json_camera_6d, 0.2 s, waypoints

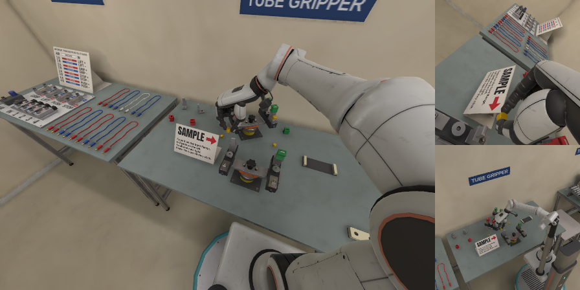R 45 -74 605, -2 64 76, -91 -32 25, 4, tips 21 48 176, 23 80 178, 9 65 89, -15 60 80, -31 60 72. Base. Camera 643, 0 -65 -76
{"arm": {"position": [0.045, -0.074, 0.605], "rotation": [-0.406, 0.694, -0.595, -0.913, -0.323, 0.248], "gripper": 0.004, "thumb": [0.021, 0.048, 0.176], "index": [0.023, 0.080, 0.178], "middle": [0.009, 0.065, 0.089], "ring": [-0.015, 0.060, 0.080], "little": [-0.031, 0.060, 0.072]}, "base": [0.000, 0.000, 0.000]}

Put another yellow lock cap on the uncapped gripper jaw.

{"arm": {"position": [0.075, -0.067, 0.598], "rotation": [-0.432, 0.683, -0.589, -0.902, -0.328, 0.281], "gripper": 0.000, "thumb": [0.023, 0.062, 0.172], "index": [0.026, 0.066, 0.173], "middle": [0.009, 0.064, 0.089], "ring": [-0.015, 0.060, 0.080], "little": [-0.030, 0.060, 0.073]}, "base": [-0.001, 0.000, 0.001]}
